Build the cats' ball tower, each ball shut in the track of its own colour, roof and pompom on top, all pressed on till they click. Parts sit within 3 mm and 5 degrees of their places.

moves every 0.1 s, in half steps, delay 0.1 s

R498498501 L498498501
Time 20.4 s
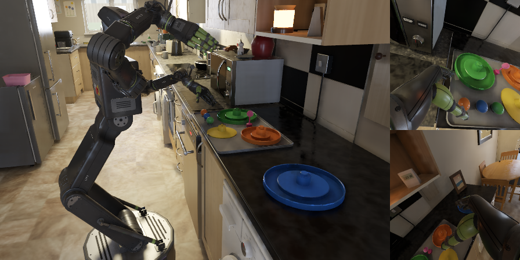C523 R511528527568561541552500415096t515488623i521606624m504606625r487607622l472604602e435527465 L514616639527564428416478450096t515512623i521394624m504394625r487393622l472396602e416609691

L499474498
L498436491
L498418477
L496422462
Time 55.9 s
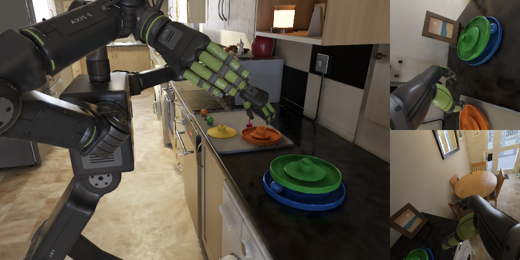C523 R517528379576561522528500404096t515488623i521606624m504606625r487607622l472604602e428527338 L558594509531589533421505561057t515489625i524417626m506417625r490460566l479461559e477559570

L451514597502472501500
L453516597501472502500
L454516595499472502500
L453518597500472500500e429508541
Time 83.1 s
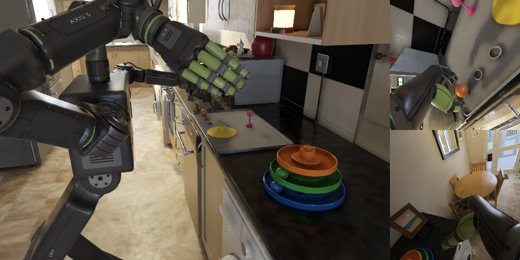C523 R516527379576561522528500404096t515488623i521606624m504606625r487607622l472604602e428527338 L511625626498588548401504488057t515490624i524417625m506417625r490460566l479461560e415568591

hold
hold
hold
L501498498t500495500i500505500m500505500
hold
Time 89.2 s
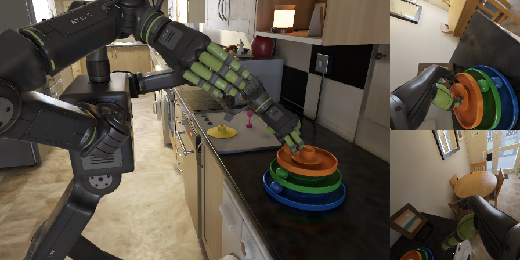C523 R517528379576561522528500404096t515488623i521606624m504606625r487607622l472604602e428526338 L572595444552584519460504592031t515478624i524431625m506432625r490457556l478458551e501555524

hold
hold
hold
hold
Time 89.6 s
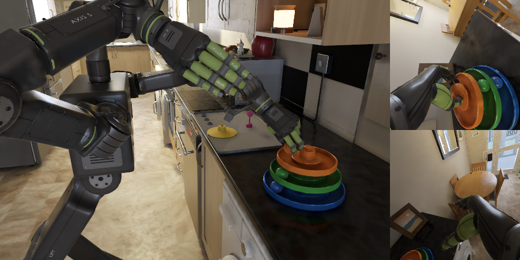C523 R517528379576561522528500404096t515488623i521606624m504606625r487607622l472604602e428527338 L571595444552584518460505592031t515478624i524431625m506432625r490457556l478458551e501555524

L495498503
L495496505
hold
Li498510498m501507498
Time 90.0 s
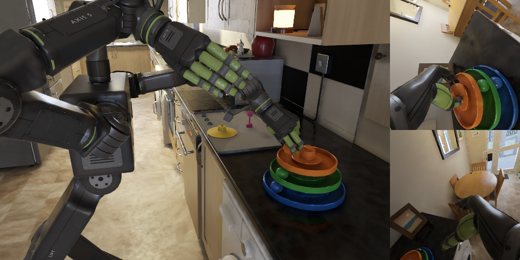C523 R517528379576561522528500404096t515488623i521606624m504606625r487607622l472604602e428527338 L571595444552584518460505592031t515478624i524431625m506432625r490457556l478458551e501555524

L498498501
L498500501
L496516501
L494536498500502500500
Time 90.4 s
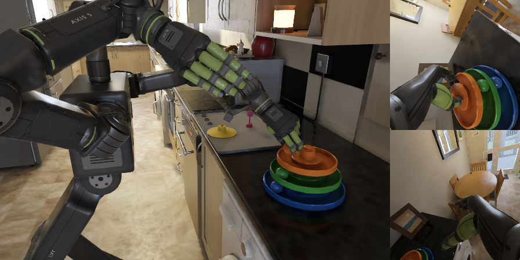C523 R517528379576561522528500404096t515488623i521606624m504606625r487607622l472604602e428527338 L571595444552584518460505592031t515478624i524431625m507432625r490457556l478458551e501555524

L496540501
L496536501
L498520501
hold
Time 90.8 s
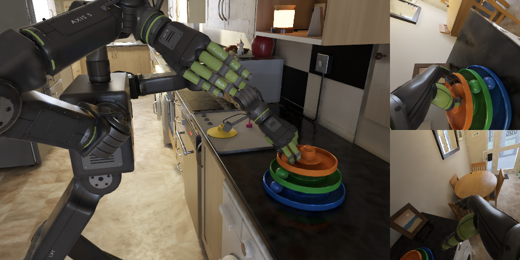C523 R517528379576561522528500404096t515488623i521606624m504606625r487607622l472604602e428527338 L571604444552584518461505592031t514478624i524431625m507432625r490457556l478458551e502560525

hold
hold
hold
L496500501t502486497i499508498m499506498
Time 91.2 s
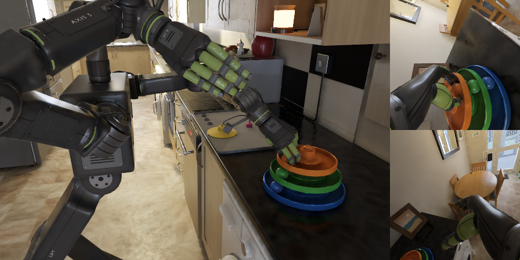C523 R517528379576561522528500404096t515488623i521606624m504606625r487607622l472604602e428527338 L571604444552584518461505592031t514478624i524431625m507432625r490457556l478458551e502560525

Lt501495499i500503499m500502499
L496498501t500501500i500499500m500499500
L498494501t500503500i500497500m501497500
L499490502t500505500i500495500m500495500
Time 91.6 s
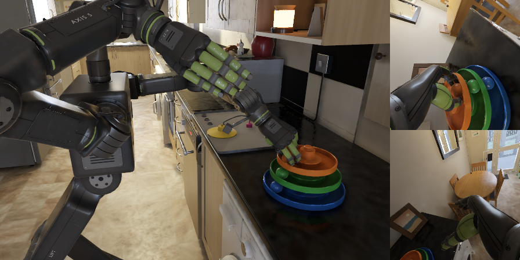C523 R517528379576561522528500404096t515488623i521606624m504606625r487607622l472604602e428527338 L571604444552584518461505592034t514479624i524430625m506431625r490457556l478458551e502560525

L498482506t501513500i500486500m500485500r500501502l500501501
L492470521500498500500t501510500i500488500m500488500r500502506l500502505
L487460540498496499500t501506500i500492500r500502504l500501504e491472535
L478454565498490499500t501500500r500501507l501501506
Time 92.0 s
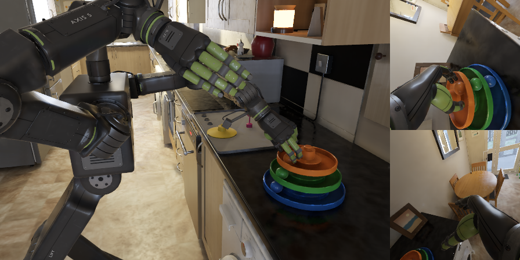C523 R517528379576561522528500404096t515488623i521606624m504606625r487607622l472604602e428526338 L570599448552584518460505591058t515490624i524417625m507417625r490459560l478460554e501556529

L471454585498484501500r500501505
L466464596497482503500t500499500l501501504
L464476602499478504500r500500502l500500502
L464488604499476504500r500500501e461486574
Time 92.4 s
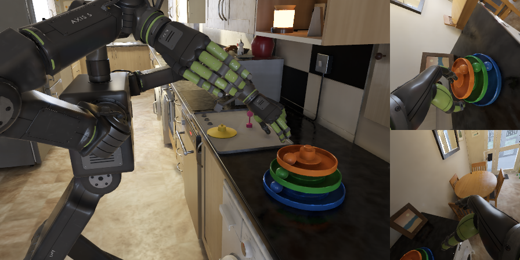C523 R517528379576561522528500404096t515488623i521606624m504606625r487607622l472604602e428527338 L563591468548585524448506585057t515489624i524417625m507417625r490460565l479461559e494552546

L464496602497476503500e458490570
L464504604497474503500e454498570
L464512604499474504500e453508566
L466516603499472504500e450506563
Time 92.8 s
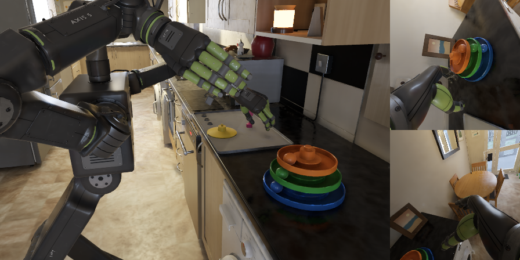C523 R517528379576561522528500404096t515488623i521606624m504606625r487607622l472604602e428527338 L555592491541586530433506574057t515489624i524417625m507417625r490460566l478461559e484552562

L467520601497472503500
L467522599497474503500
L465528600499474504500
L465528598499474504500
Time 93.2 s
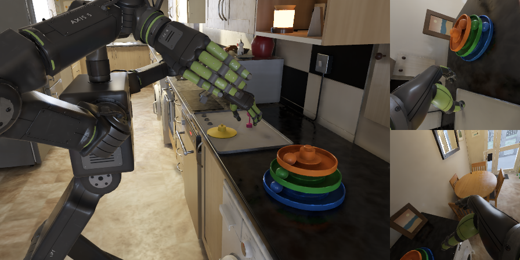C523 R517528379576561522528500404096t515488623i521606624m504606625r487607622l472604602e428527338 L547598513532588536419506558057t515489624i524417625m507417625r490460566l478461559e472555574

L467530599497474503500
L467532599499476504500e435514541
L468534597499478504500
L468532597498480501500
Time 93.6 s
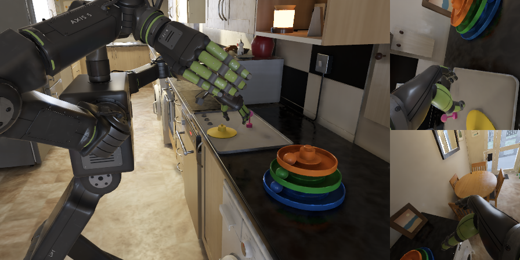C523 R517528379576561522528500404096t515488623i521606624m504606625r487607622l472604602e428527338 L540605534523589539410505542057t515489624i524417625m507417625r490460566l478461559e457560584

L468536597498482501500
L468534595499488502500
L467534593499492502500
L473528576
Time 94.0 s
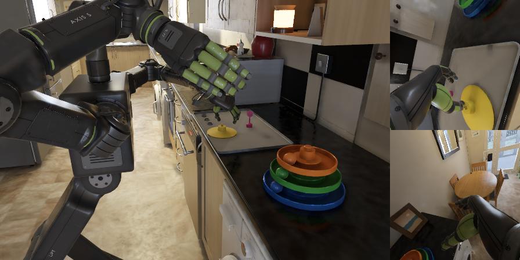C523 R517528379576561522528500404096t515488623i521606624m504606625r487607622l472604602e428527338 L533612553519590540406504533057t515489624i524417625m507417625r490460566l478461559e444563588

L481518557
L490508530
hold
L501500498
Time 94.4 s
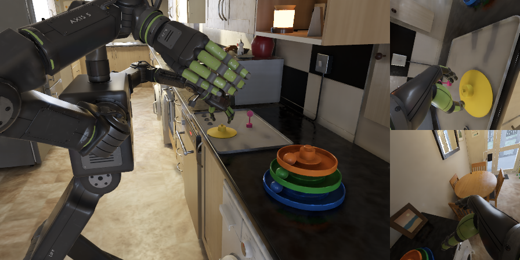C523 R516527379576561522528500404096t515488623i521606624m504606625r487607622l472604602e428527338 L530616563518590540406504533057t515489624i524417625m507417625r490460566l478461559e434566591

hold
hold
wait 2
L502498499
hold
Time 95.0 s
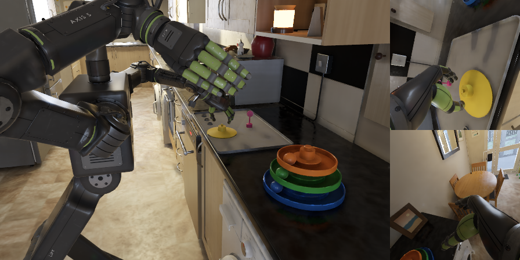C523 R517528379576561522528500404096t515488623i521606624m504606625r487607622l472604602e428527338 L530616563518590540406504533057t515489624i524417625m507417625r490460566l478461559e434566591

hold
hold
L501520504
L504540509e504506501
L504546509e506504500
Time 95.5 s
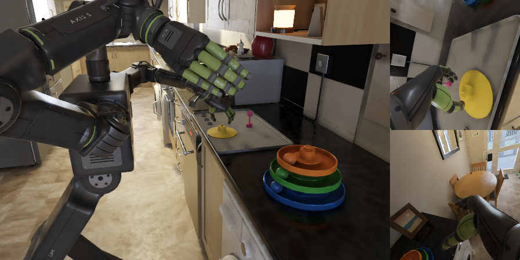C523 R517528379576561522528500404096t515488623i521606624m504606625r487607622l472604602e428527338 L530617564518590541406504532057t515489624i524417625m507417625r490460566l478461559e434566591

L503538505
L499522502
L500506500
hold
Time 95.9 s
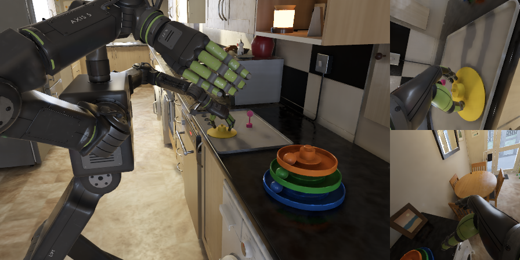C523 R517528379576561522528500404096t515488623i521606624m504606625r487607622l472604602e428527338 L531626565518590540406504533057t515489624i524417625m507417625r490460566l478461559e435567590

hold
Lt500495500i500505500m500505500
hold
Lt500495500i500505500m500505500
Lt500496500i500505500m500505500
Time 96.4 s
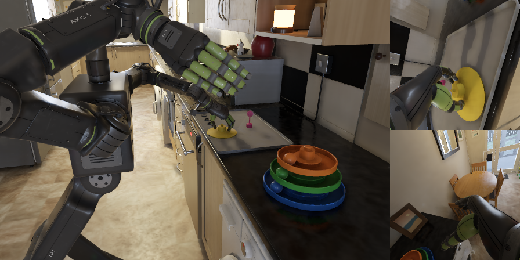C523 R517528379576561522528500404096t515488623i521606624m504606625r487607622l472604602e428527338 L531626565518590540406504533049t515485624i524421625m507421625r490460566l478461559e435567590

Lt500496500i500505500m500505500
Lt500496500i500505500m500505500
Lt500496500i500505500m500505500
Lt500496500i500505500m500505500
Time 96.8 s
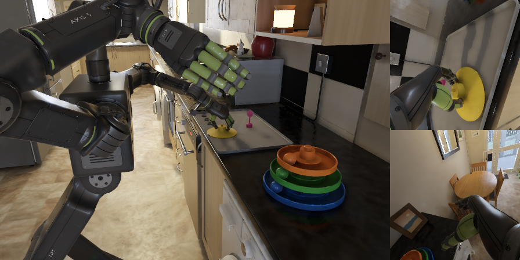C523 R517528379576561522528500404096t515488623i521606624m504606625r487607622l472604602e428527338 L531626565518590540406504533039t515481624i524427626m507427625r490460566l478461559e435567590

Lt500496500i500506500m500505500
Lt500501500i500506500m500505500
L500496500t500501500i500507500m500506500
L499490502t500493499i500504499m500503499
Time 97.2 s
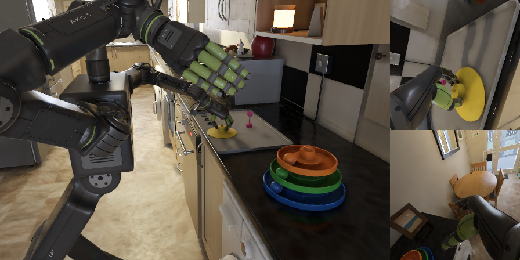C523 R517528379576561522528500404096t515488623i521606624m504606625r487607622l472604602e428527338 L531626565518590540406504533034t515481625i524431626m507432626r490460566l478461559e435567590

L500478500t501479495i499506497m499505497r500500498l500500498
L500464500t503468491i498510496m499509495r500500497l501500497
L501456498t502476494i498509497m499508496
L499456498t502479495i498512498m500510497r500500497l501499497
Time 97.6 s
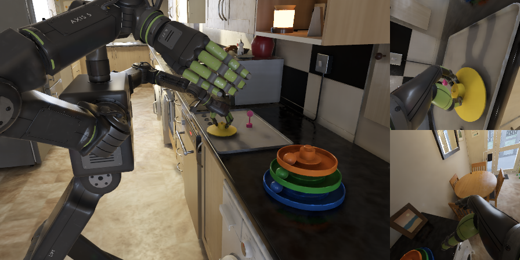C523 R517528379576561522528500404096t515488623i521606624m504606625r487607622l472604602e428527338 L531620565518590540405504532030t515477624i524431625m506432625r490460564l479461557e434566591

L499466498r500500497
L500482500i499512497l500500498
Lr500500497l500500498
hold
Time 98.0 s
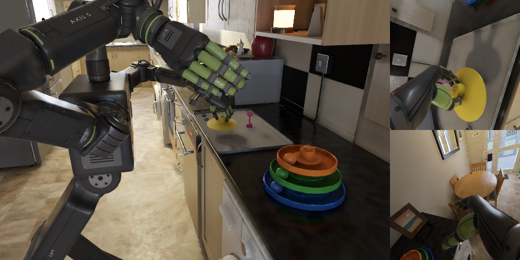C523 R517528379576561522528500404096t515488623i521606624m504606625r487607622l472604602e428527338 L531614565518590540406504533030t515478624i524432626m506433625r490460561l479460554e434565591

Lr500499497l500499498
L509496482
L523492452500504500500
L534486426500508500500i498511497r499499498l500499499
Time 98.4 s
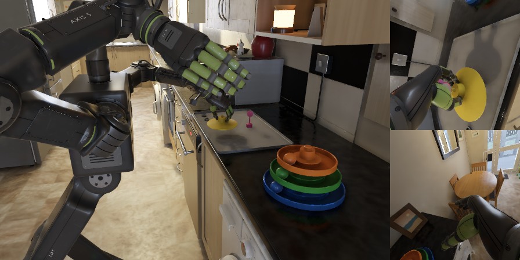C523 R516527379576561522528500404096t515488623i521606624m504606625r487607622l472604602e428527338 L532614562518590540406504533030t515478624i524432626m506433625r490459558l479459552e438565590

L542476412499512502500e573484482
L544470406499516502500e580476474
L544466406500520500500
L541466410500522500500
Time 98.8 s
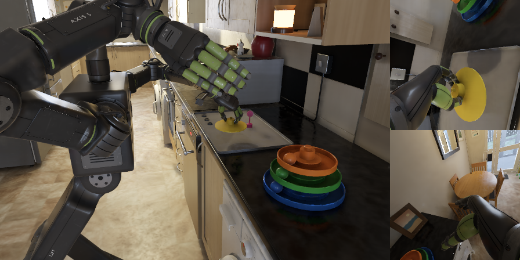C523 R517528379576561522528500404096t515488623i521606624m504606625r487607622l472604602e428527338 L542609543521590538410504543030t515478624i524432626m506433625r490458556l478458551e455561585

L541460408498522499500
L541462410498522499500
L543462410498524499500e564476455
L542462412498526501500e561476452
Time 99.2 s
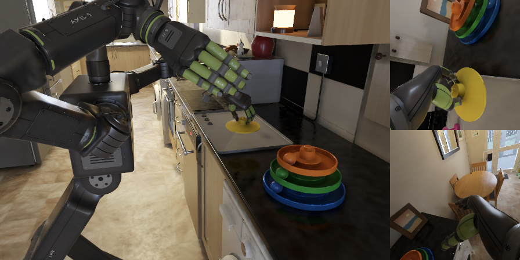C523 R517528379576561522528500404096t515488623i521606624m504606625r487607622l472604602e428527338 L551601522527590533418504557030t515478624i524432626m506433625r490458556l478458551e470556576

L540462411498526501500t502477494m499511496r500499500e557480449
L541462410498526499500t502478494m499510496e557480443
L541464410498524499500t502476493i498512496m500511495
L541466410498524499500t502473492i498514496m500513495
